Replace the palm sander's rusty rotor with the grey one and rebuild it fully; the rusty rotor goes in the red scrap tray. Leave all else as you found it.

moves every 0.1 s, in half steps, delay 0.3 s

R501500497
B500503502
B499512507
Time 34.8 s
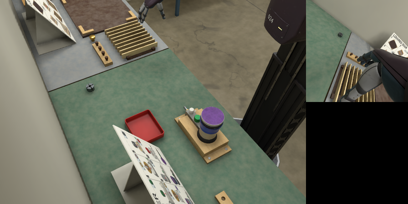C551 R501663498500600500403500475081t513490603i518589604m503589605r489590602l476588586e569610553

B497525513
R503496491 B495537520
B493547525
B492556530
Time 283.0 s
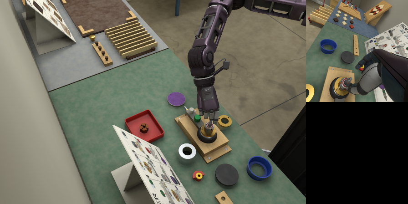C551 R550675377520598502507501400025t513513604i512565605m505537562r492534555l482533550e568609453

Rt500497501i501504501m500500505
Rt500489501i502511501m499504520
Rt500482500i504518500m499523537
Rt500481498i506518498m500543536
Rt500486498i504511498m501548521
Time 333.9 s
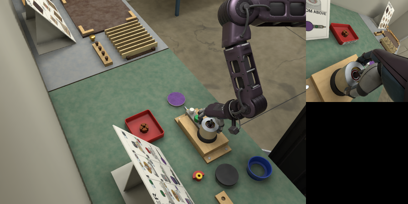C551 R550690377501600499426501567057t512505605i520574605m505575605r491536547l482535543e559600410

R504500501502382499500t501487499i500509500m500511500r499500502l500500501e495498577
R506500500500376500500t501486498i500508500m500508500r499499503l500499504e495528623
R504500501500376500500t500492499l500498504e505548654
R503498501500374500500t500499500r500498503l500499505e521548665
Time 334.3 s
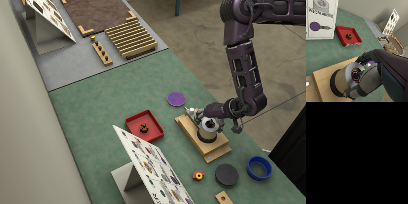C551 R550690376501600500406501534071t512498605i520582605m505582605r492535548l482535543e559596412

R503498501500376500500t500502501r500498503e535546648
R503498501498376501500m501500500l501500502e540530626
R500500500498378501500r500500502e532512580
R500500500498382501500e514476529
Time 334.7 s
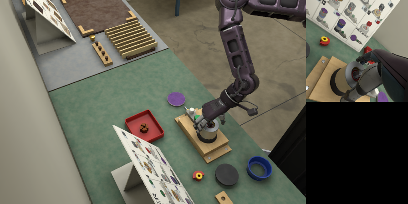C551 R551690377502600501407502464081t512491604i520587605m505586605r492533552l482533548e560603433

R497498499498410501500l500500501e498462488
R497496497498440501500r500501501
R497496499498464501500
R499496498498470501500
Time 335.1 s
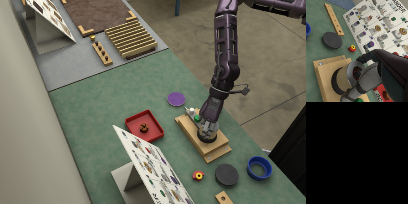C551 R551690377501600502460502408081t513492604i520587605m506586605r492533554l482533550e566605449

R498500501500472500500
R502500499500470500500e501524510
R503500497500468500500
R506498498500468500500
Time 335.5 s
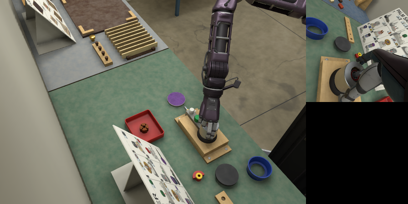C551 R550690377500600501485501401081t513492604i520587605m506586605r492534555l482533550e565600446

R504500499500454500500
R502498499500430500500
R502500499500406500500t500506500i500496500m500495500
R503498497500388500500
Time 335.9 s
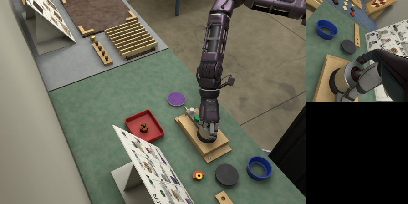C551 R550690377500600501510501401081t513492604i520587605m506586605r492534555l482533550e566608449

R503500497500378500500t500512500i500490500m500489500e474528420
R503498497500374500500t500503500i500499500m500498500
R501498497500386500500t500509501i500495501m500495500r500500499l500500499e478500406
R502498499500424500500t500503500i500496500m500496500r500500501
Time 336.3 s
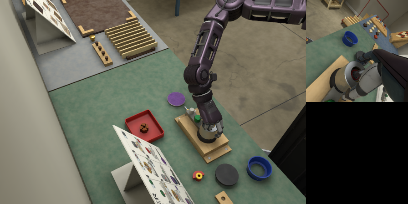C551 R550690377499600501571501430068t513500604i520580606m506580605r492534555l482533550e563616440

R502500499503478501500t499500500i500497500r500500501
R503500501503544501500t499498500i500499499
R503500501503592501500t499502500i500502500e516490575
R501500502500620500500t500510500i500498500m500496500r500500498
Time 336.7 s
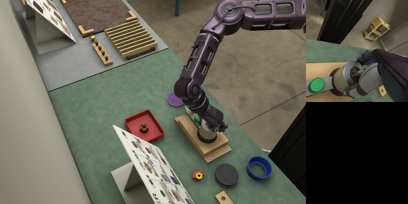C551 R550690376500600499597500474059t513504605i520576606m506575605r492534555l482533550e560616429

R503498501500624500500t501517499i500494500m499493499l501500498e527474590
R503498501501620502500t502519499i500492500m499490499r500500497
R502498499501614502500t503517499l501500498e516450550
R504498499498590501500t503516499i499492500m500489498r500500498l500500498
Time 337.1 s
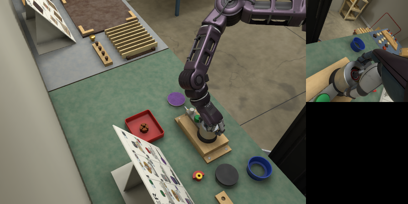C551 R550690377500600501567501426057t511505605i520575606m506574605r492534555l482533549e562615439

R504498499498560501500t503513499i499494500m500492499r500500498
R504498499498540501500t502511499i499495500m500493499r500500498l500500498
R504498499500534500500t502510500i500496500r500500498e494460481
R506496498500532500500t502508500i500497500m500495500r500500498l500501498
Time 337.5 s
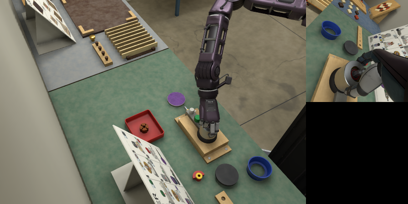C551 R550690377500600501502501400055t512506605i520574606m505573605r492533552l482533546e565605448

R508498498500532500500t501506500i500498500m500496500r500501498e509518520
R506498498500532500500t502505500i500499500
R506498498500540500500t503506500m500495499r500502500
R504498499502564499500l500500501
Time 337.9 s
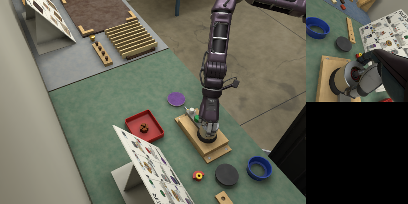C551 R550690377500600501484501401056t511505604i520574605m505573605r492533550l482534545e565600446

R504498499500592500500t504507500
R502498499499612503500e504556499
R501496497499620503500i499498500m500496500
R503496497499608503500t503505500e479530448
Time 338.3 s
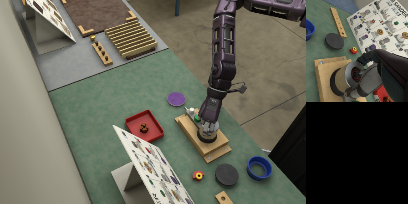C551 R550690377501600502453502412057t511504604i520574605m505573605r492535549l482534545e568610453

R503498497501588502500t503505500i499499500
R503498497501572502500t503504501m501497500r500499501l501500501e476504438
R504500494502570499500r500499502e463456411
R504500494501580497500l500499502e456404369
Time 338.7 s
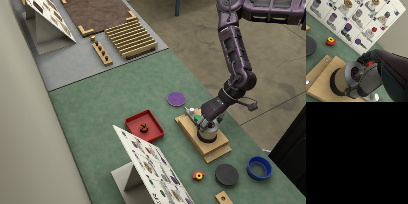C551 R550690377501600500406501465057t512505604i519575605m505574605r492535549l482534545e567620449

R500498500504596499500t502508500i500497500m500493499
R499496504504608501500t500512499i500494500m500488498r500500499l500500499e489408346
R500494506504618501500t500518498i500491500m499486498r500500498e502438369
R502494506503598501500i500493500e507466410
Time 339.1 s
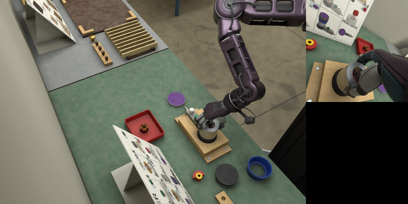C551 R551691376502600498401502513057t514506605i519575605m506576605r492534551l482533547e560613432

R505496503503556501500t499514499i500495500m499491499r500500498l500501498
Rt499510499i500498500m500493499
R504496501t499507499i500499500m500494499r499501498
Rt499505500i499500500m500495500r499501499
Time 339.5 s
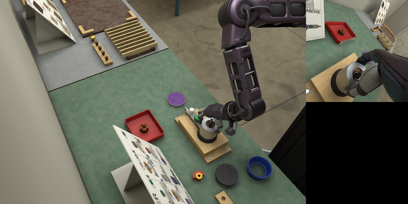C551 R550690376500600499432501573055t513506605i520573605m505574605r492534549l482534545e559600407

Rt499503500i500501500m500496500r500501501l500500501
Rt499503500m500497500r500500501
Rt500501500m500499500l501500500e502490493
Rt500499500m500501500r500500499l500500499
Rt500497500i500503500m500503500r500500499
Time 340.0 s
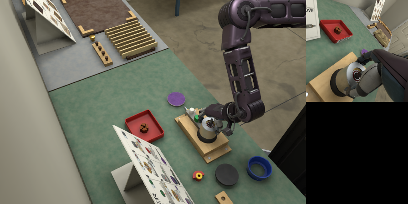C551 R550690377500600499433501574057t513505604i520574605m506575606r492535549l482535544e559600407

R503500501502488499500t500494500i500505500m500505500
R503500501500448500500t499487499i500510500m500512499r500500502l500500502e500484515
R502500499500406500500t499490499i500507500m499509499r500500503l500500503
R504500499499380498500t499495500i500506500m499505500r500499503l500499502e495498583
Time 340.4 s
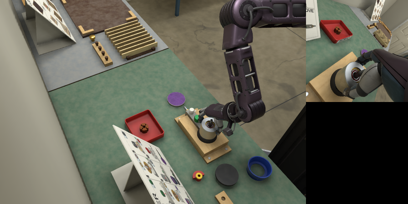C551 R550690377500600500431500573063t514502604i520577605m506578606r492535548l481535544e560599406

R506500500501376497500r500498503l501498503e497530627
R504500501500374500500r500498503l501498503e506546658
R503498501498376501500l501499503e523550658
R502498499498376501500r500500502e536542650
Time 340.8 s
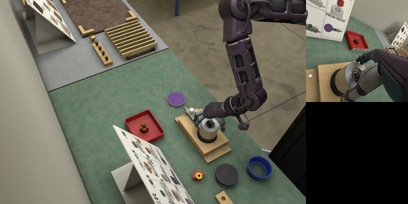C551 R550690376502600501401502512081t512492604i520586605m505587605r492534552l482533547e559599419

R503498501498376501500e540532617
R501500502498376501500e530502574
R502500499497384499500r500501501e512478525
R499496496496412499500
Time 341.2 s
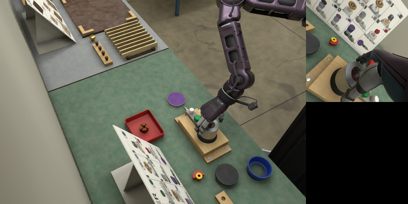C551 R551690377502600502417502444081t512492604i520587605m505586606r492533554l482532549e562605440

R496496495496444501500
R496496499498466501500
R500500500500472500500
R500498500501472502500
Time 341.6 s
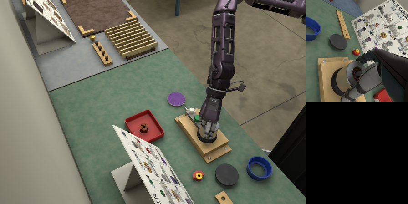C551 R551690377500600501474501403081t512492604i520587605m505586606r492534555l482532550e565600446

R501500497501470502500
R503498497500470500500
R506498498499468498500
R504498499500454500500
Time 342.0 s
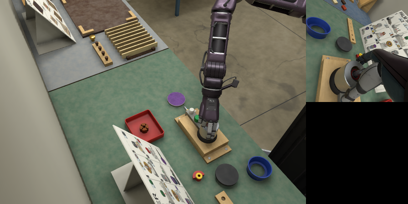C551 R550690377499600501490501401081t512492604i520587605m505586606r492534555l482532550e564600445

R504500499500426500500e498548492
R502500499500402500500t500506500i500496500m500496499
R501498497499386498500e479532440
R501500497500378500500t500511500i500489500m500488500
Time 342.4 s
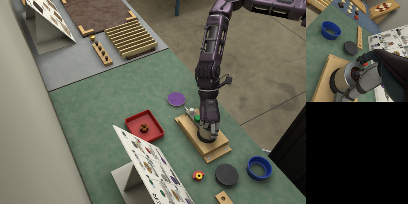C551 R550690377500600501516501401081t512492604i520587605m505586606r492534555l482532550e566608449

R503498497500374500500t500503500i500499500m500497500e473514402
R503498497500388500500t500502500i500499500m500498500
R501498497500430500500t500503500i500496500m500496500
R502500499503484501500t500504500i500496500
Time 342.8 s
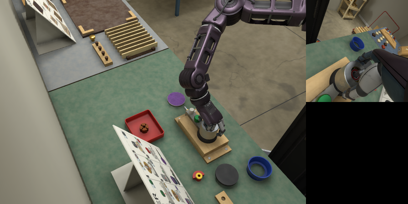C551 R550690377499600500579500439064t513501604i520578606m505578605r492534555l482532550e562616440

R503500503503550501500i500496500
R503500503503596501500t500504500i500501500m500499500e517488579
R503500503501620502500t501511500i500497500m500496500r500500498l500501499
R502498499501624502500t502518499i499493500m500492499l500500498e526474586
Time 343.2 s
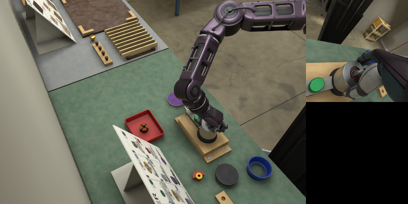C551 R550690376500600500593500464059t512503604i520575606m505574605r492534555l482532550e560617431

R502498499500618500500t502518499i499492500m500491499r500500497l501500498
R502498499498610501500t503517499i499492500m500490499l501500498
R503498497498586501500t502513499i500494500m500493499r500500498l501500498
R503498497498558501500t502509500i500496500m500494500r500500498l500500498
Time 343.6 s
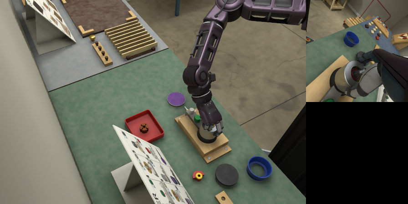C551 R550690377500600502541502409055t511506604i520575606m505574605r492534553l482533548e564613446

R503498497498540501500t501507500i500497500m500496500r500500498l500500498e495448483
R503498497500534500500t502506500i499498500m500497500r500500498
R504498499500532500500t501506500r500501499l500501499
R506498498500530500500m500496500l500501500e505506515
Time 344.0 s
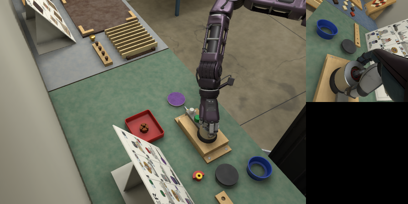C551 R550690377500600501500501400056t512505604i520574605m505574605r492534551l483533546e566608449

R506498498500532500500t502508500i500498500
R504498499500538500500
R504500499500562500500t504508500
R504500499500588500500t504507500
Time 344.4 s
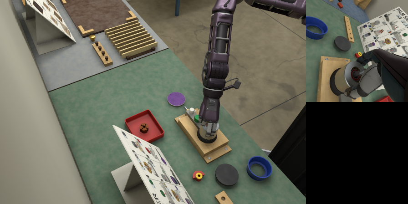C551 R550690377500600501480501402057t510505604i520574605m505574605r492535550l482534545e565602447

R501498497501610502500e504558499
R501498497501622502500t504506500m500497499
R501498496499610503500t504504500i500499500r500500501l500500501
R503498497499590503500
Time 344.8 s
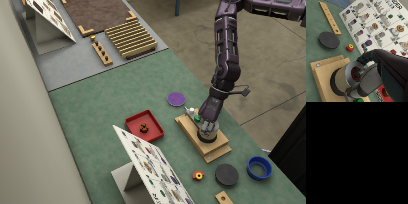C551 R550690377501600501440502420057t511505604i520575605m505574605r492535550l482534545e569614454

R503498497501574502500t503504500m500498500r500500502l500500502e477508442
R504500494502568499500m500499500e462454414
R504500494501578497500t502503500i499500500r500500502e454404370
R500498500504594499500l500499501
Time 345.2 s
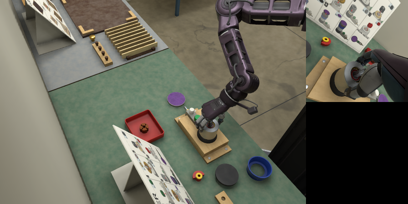C551 R550690377501600499403500475057t512504604i520574605m505574605r492535551l482534546e566622447

R497496505504610501500l500499501e484402345
R498496507504620501500t500502500i501500500e502432361
R501496504504600501500t500501500i501500500m500498500e507460403
R503498503504558501500t500501500i500501500m500501500l500501499e506480448
